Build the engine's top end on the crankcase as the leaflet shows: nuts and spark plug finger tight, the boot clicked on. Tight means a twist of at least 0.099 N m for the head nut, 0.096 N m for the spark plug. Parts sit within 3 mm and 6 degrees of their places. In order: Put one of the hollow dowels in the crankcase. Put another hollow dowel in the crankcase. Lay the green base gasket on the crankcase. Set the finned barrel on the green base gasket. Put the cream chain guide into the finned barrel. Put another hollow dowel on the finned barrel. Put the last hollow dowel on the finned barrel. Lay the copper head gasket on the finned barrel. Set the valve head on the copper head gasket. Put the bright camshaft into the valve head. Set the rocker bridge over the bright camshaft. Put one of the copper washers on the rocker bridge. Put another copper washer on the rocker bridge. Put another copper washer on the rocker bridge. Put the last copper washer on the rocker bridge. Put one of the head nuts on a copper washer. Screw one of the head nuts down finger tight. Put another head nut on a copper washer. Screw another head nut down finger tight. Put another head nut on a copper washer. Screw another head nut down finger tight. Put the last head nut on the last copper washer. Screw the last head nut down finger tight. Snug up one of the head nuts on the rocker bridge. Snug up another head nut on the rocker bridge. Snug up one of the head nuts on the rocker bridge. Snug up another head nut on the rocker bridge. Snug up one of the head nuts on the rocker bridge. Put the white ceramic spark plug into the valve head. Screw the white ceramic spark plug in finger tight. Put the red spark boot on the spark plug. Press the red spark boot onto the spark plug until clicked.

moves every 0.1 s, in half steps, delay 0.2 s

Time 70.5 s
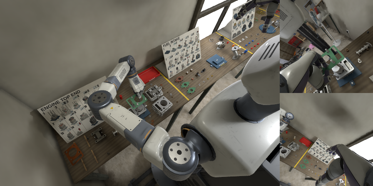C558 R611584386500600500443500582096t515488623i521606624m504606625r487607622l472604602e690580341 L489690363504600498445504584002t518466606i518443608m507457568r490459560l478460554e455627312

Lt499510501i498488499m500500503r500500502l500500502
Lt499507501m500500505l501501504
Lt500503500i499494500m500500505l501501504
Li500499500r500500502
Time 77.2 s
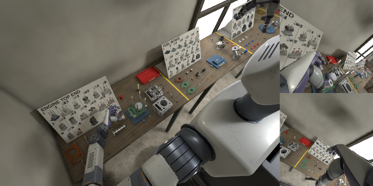C558 R611584386500600500443500582096t515488623i521606624m504606625r487607622l472604602e690580341 L467691337583527549551503414017t517476606i517430608m507457574r490460566l479461559e455649219

L503506503502494496500e516518493
L501504501501496499500e513514496
Le510512496
hold
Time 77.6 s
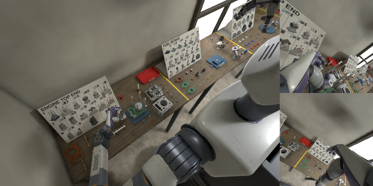C558 R611584386500600500443500582096t515488623i521606624m504606625r487607622l472604602e690580341 L468693338580521557558500418017t517476606i517430608m507457574r490460566l479461559e460654217

hold
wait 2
Lt500502502i500497502m500500501
Lt500513511i499482507m499494515r500500503l500500502
Lt500532514i500460506m497469536r498490530l501501516
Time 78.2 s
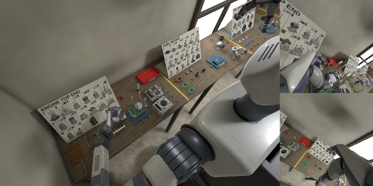C558 R611584386500600500443500582096t515488623i521606624m504606625r487607622l472604602e690580341 L468693338579521557558500419017t517476606i517430608m507457574r490460566l479461559e461655217

Lt498549504i503453499m497440537r496450549l497477542
Lt498545492i505464494m499429519r496420535l492434536
Lt495529486i504481493m501442498r498423507l489416505
Lt499512490i502490495m501469492r501456490l491439482
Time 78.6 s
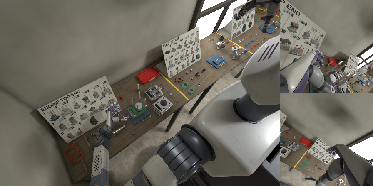C558 R611584386500600500443500582096t515488623i521606624m504606625r487607622l472604602e690580341 L468693338579521557558500419096t516516619i518385613m503414615r487434610l477453593e461655217

Lr502483492l499478485
Lt502501498r501494497l501494493
Rt500499499i500502499 Li500499500l502497497
Rt500492497i500509496m500505498r500502499
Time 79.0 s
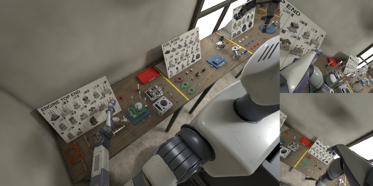C558 R611584386500600500443500582096t515488623i521606624m504606625r487607622l472604602e690580341 L468693338579521557558500419096t514536607i521371607m504371609r487372606l468378587e461655217

Rt499485492i500518489m500514492r500509495l499505497 Ll500499498
Rt500480487i500521486m500516489r500516490l499511492
Rt500483487i500515488m500515488r500517488l498517485
Rt500491492i500509492m500510492 Ll500499500
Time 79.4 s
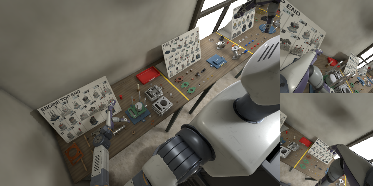C558 R611584386500600500443500582096t515481620i521614621m504612623r487610620l472605602e690580341 L468693338579521557558500419096t515536606i521370607m504370608r487369605l469375584e461655217

Rt500495495i500504495m500508493r500507494
Rt500499497r500506495l500504495
Rt500499498i500501499m500502498l499504495
Re501504510
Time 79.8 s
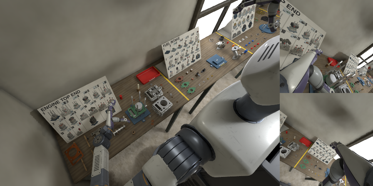C558 R611584386500600500443500582096t515464608i521629608m504628610r487627608l470621589e690580341 L468693338579521557558500419096t515536606i521370607m504370608r487369605l469375583e461655217

Re499514525
Re499522540
R500504503t500505505i500491507m500492507r500491507l502492509e498522541
R500512511497502500500t500512510i500487510m500488510r500487510l502489511e498518532
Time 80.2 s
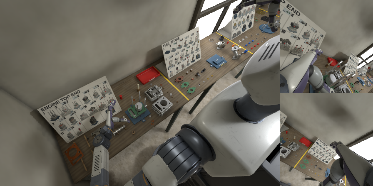C558 R611584385500600500443500582096t515464606i521630607m504630608r487631605l470623586e690581343 L468693338579521557558500419096t515536606i521370607m504370608r487369605l469375583e462655217

R498524521496504498500i500487510m500488510r500488510l502495505
R497538531494506497500t500509507i500495504m500495504r500495504l500497502 L500500500
R496550540494508497500t500505503i500498501m500498501r500496503
R496564551492510497500i500496502m500497501
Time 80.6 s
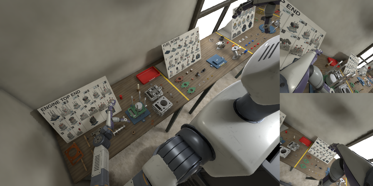C558 R611587388500600498444502583096t515474615i521617617m504618618r487619615l472614596e690585349 L468693338579521557558500419096t515536606i521370607m504370608r487369605l469375583e462655217

R497574561490512498500t500496497i500498502r500498501
R493586565489512497500t500499499i500499501
R487594562489512494500t500504502i500499500
R482600556490510493500t501515505i500492502m500496501
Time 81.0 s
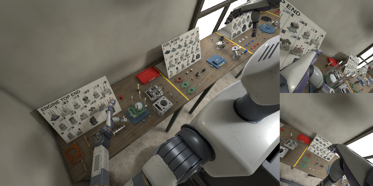C558 R610599398502600492450508586096t515476616i521615619m504615619r487616616l472610598e689590354 L468693338579521557558500419096t515536606i521370607m504370608r487369605l469375583e461655217

R479602553492510491500t501500500i500501500m500500501
R474602548492510491500t500500501i500501500m500501500
R469602540495508491500t500493498i500504499
R463604533495506491500t500498499
